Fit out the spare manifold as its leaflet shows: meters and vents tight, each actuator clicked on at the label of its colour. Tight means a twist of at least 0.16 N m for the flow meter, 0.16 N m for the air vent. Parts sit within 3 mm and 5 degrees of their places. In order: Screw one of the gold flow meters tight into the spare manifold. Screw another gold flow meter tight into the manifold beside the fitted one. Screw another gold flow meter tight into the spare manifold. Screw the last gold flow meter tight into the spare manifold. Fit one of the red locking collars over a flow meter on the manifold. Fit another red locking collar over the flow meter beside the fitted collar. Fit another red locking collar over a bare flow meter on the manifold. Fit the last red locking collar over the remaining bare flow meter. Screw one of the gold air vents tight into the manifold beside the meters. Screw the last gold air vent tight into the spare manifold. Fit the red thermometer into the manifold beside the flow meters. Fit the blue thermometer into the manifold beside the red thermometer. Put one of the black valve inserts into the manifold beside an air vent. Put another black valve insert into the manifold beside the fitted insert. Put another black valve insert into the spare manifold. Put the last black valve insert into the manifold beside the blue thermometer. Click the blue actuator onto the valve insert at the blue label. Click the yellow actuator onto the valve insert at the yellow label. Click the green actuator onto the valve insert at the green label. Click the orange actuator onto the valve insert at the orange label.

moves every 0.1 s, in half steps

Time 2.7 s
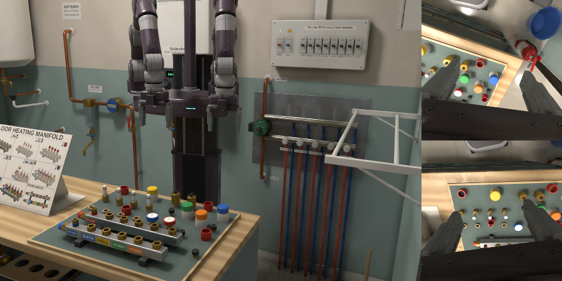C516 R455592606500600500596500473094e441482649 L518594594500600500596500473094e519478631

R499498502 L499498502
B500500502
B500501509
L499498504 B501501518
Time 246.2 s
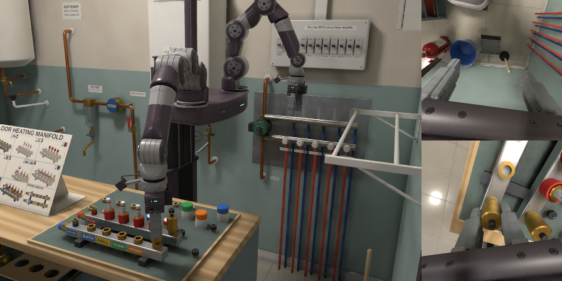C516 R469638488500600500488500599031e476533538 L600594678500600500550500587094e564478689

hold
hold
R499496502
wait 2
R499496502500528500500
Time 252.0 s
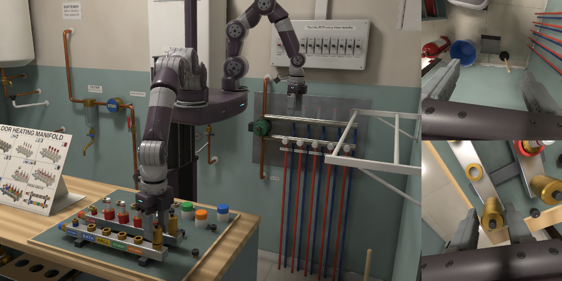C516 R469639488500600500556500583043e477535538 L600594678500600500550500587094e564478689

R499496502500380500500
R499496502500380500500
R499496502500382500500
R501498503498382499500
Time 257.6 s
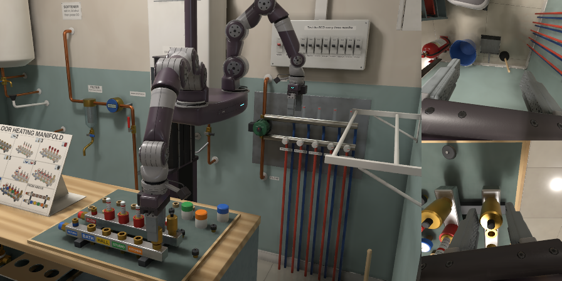C516 R469639488500600500486500401042e477535539 L600594678500600500550500587094e564478689

R501496503500380500500
R501498503500380500500
R500498504500382500500
R499498502500382500500
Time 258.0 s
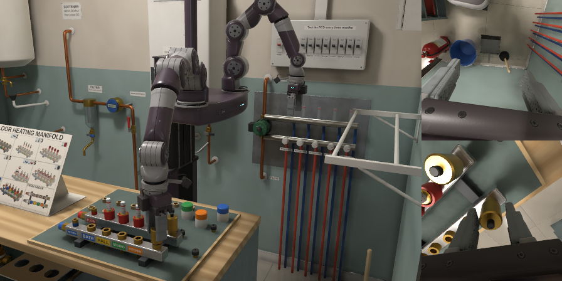C516 R470639488500600500566500425042e477535539 L600594678500600500550500587094e564478689

R499496502500382500500
R499498504500380500500
R499498504500380500500
R499498504500382500500
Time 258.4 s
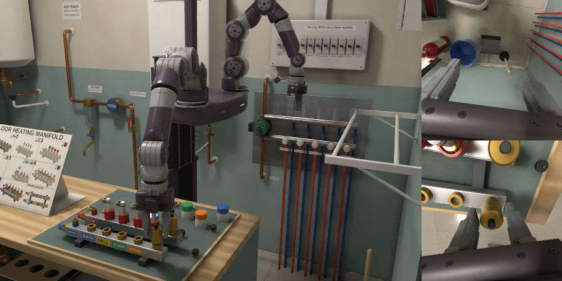C516 R469639488500600500600500501042e477535539 L600594678500600500550500587094e564478689

R499496502500382500500
R499496502500380500500
R499496502500380500500
R499498502500380500500
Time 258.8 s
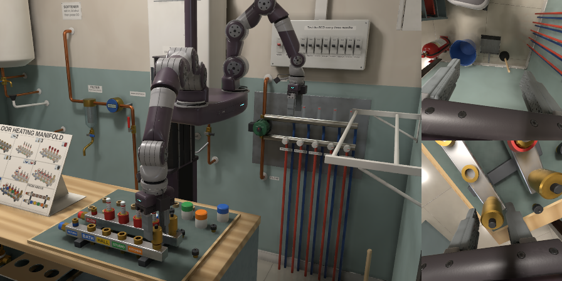C516 R469639488500600500564500577042e477535539 L600594678500600500550500587094e564478689

R499498502500382500500
R501498503500382500500
R500498504500382500500
R499498504500380500500
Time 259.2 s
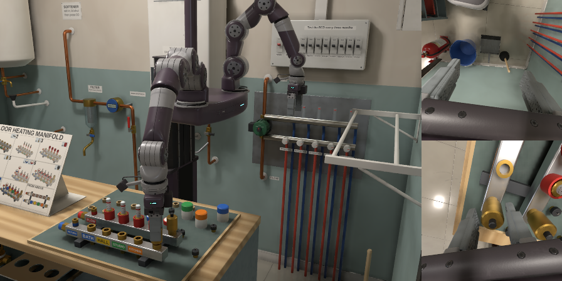C516 R469639488500600501484499599042e477535539 L600594678500600500550500587094e564478689

R499498502498380499500
R500498500498386499500
R499498502500408500500
R499496502500434500460
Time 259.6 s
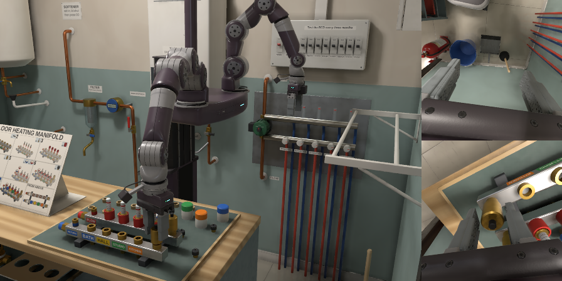C516 R469639488500600501419500558042e477535539 L600594678500600500550500587094e564478689

R499496502498466499460
R501496503498488499469
hold
R501496503498506499500
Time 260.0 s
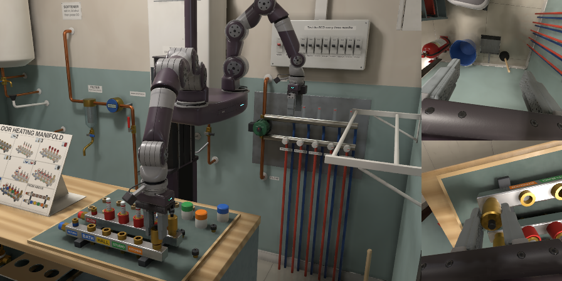C516 R469639488500600500411500545031e477535539 L600594678500600500550500587094e564478689

R499496502500530500500
R499496502500558500500
R501498503497588501500
R501498503499608502500
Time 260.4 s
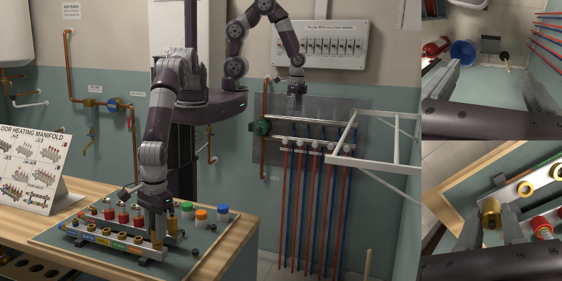C516 R469639488500600500434500575031e477535539 L600594679500600500550500587094e564478689

R501498503500618500500
R501498503500620500500
R501498503500618500500
R502498501500620500500
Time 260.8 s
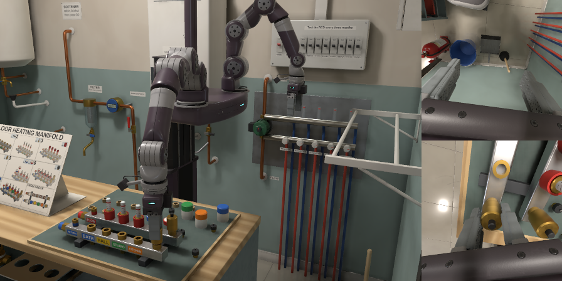C516 R469639488500600500513500599031e477535539 L600594679500600500550500587094e564478689

R502498501500620500500
R502498501500618500500
R502498501500618500500
R502498501500620500500
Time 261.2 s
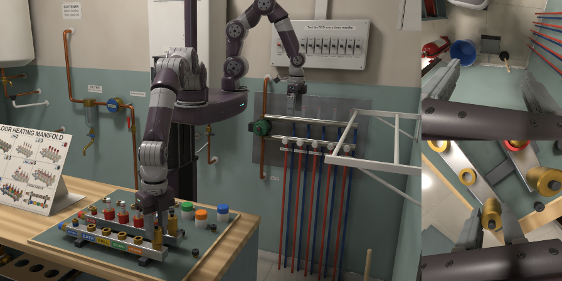C516 R469640488500600500584500555031e477535539 L600594679500600500550500587094e564478689

R503496499500620500500
R501496498500620500500
R501496498500618500500
R501496498500618500500
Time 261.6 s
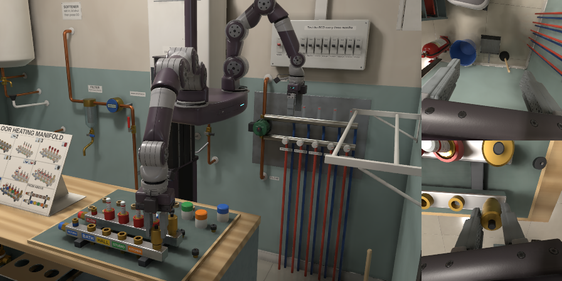C516 R469640488500600500596500473031e477535539 L600594679500600500550500587094e564478689

R499496497500620500500
R499496497500620500500
R499496497500620500500
R498496499500620500500
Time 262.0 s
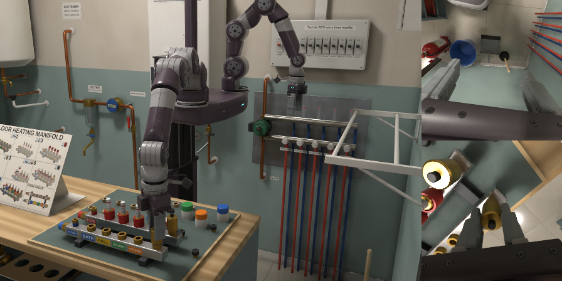C516 R470640488500600500541500409031e477535539 L600594679500600500550500587094e564478689

R498496499500618500500
R498496499500618500500
R497496501500620500500
R497496501500620500500
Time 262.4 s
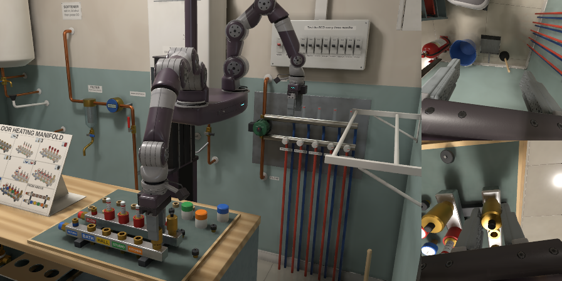C516 R470640488500600500458500409031e477535539 L600594678500600500550500587094e564478689

R499496502500620500500
R499496504500614500500
R499496504500592500500
R499496504500566500500
